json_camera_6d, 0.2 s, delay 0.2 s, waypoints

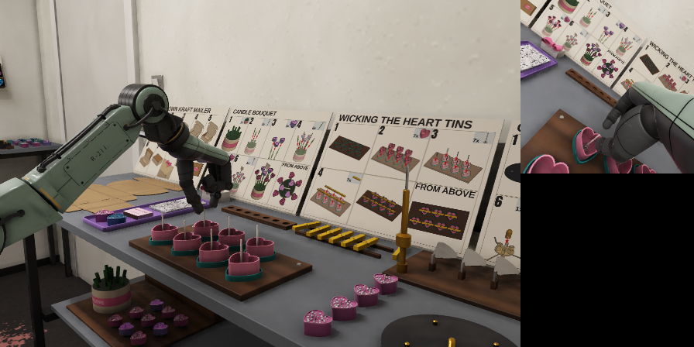R -115 62 955, 8 96 28, 71 -25 65, 8, tips 19 36 149, 21 75 150, 8 52 90, -13 48 80. Base. Camera 329, 0 -98 -19
{"arm": {"position": [-0.115, 0.062, 0.955], "rotation": [-0.697, -0.148, 0.702, 0.712, -0.254, 0.654], "gripper": 0.008, "thumb": [0.019, 0.036, 0.149], "index": [0.021, 0.075, 0.150], "middle": [0.008, 0.052, 0.090], "ring": [-0.013, 0.048, 0.080]}, "base": [0.000, 0.000, 0.000]}

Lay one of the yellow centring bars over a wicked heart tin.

{"arm": {"position": [-0.077, 0.050, 0.940], "rotation": [-0.546, -0.173, 0.820, 0.833, -0.212, 0.511], "gripper": 0.004, "thumb": [0.019, 0.040, 0.148], "index": [0.021, 0.072, 0.149], "middle": [0.008, 0.053, 0.089], "ring": [-0.013, 0.049, 0.079]}, "base": [0.000, 0.000, 0.000]}
